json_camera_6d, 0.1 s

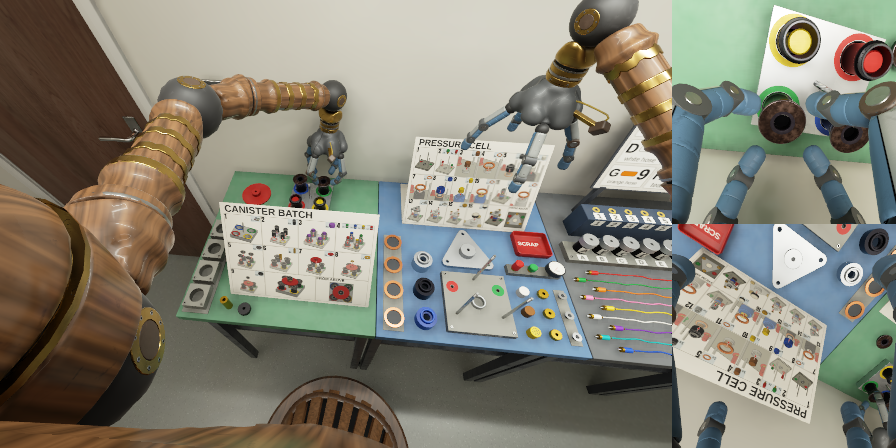R 424 -169 699, 0 57 82, -95 -25 18, 195, tips 0 -110 179, 109 0 179, 0 109 179, -109 0 179. L -43 -173 1039, -12 68 72, -61 52 -59, 63, tips 0 41 179, 42 0 179, 0 -41 179, -42 0 179. Base. Camera 1715, 0 -57 -82
{"right": {"position": [0.424, -0.169, 0.699], "rotation": [-0.308, 0.781, -0.544, -0.951, -0.252, 0.177], "gripper": 0.195, "thumb": [0.000, -0.110, 0.179], "index": [0.109, 0.000, 0.179], "middle": [0.000, 0.109, 0.179], "ring": [-0.109, 0.000, 0.179]}, "left": {"position": [-0.043, -0.173, 1.039], "rotation": [0.781, 0.515, -0.355, -0.614, 0.524, -0.590], "gripper": 0.063, "thumb": [0.000, 0.041, 0.179], "index": [0.042, 0.000, 0.179], "middle": [0.000, -0.041, 0.179], "ring": [-0.042, 0.000, 0.179]}, "base": [0.000, 0.000, 0.000]}

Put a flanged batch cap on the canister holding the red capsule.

{"right": {"position": [0.424, -0.168, 0.699], "rotation": [-0.308, 0.781, -0.543, -0.951, -0.252, 0.177], "gripper": 0.195, "thumb": [0.000, -0.110, 0.179], "index": [0.109, 0.000, 0.179], "middle": [0.000, 0.109, 0.179], "ring": [-0.109, 0.000, 0.179]}, "left": {"position": [-0.036, -0.166, 1.016], "rotation": [0.820, 0.470, -0.326, -0.564, 0.568, -0.600], "gripper": 0.064, "thumb": [0.000, 0.041, 0.179], "index": [0.042, 0.000, 0.179], "middle": [-0.001, -0.041, 0.179], "ring": [-0.042, 0.000, 0.179]}, "base": [0.000, 0.000, 0.000]}
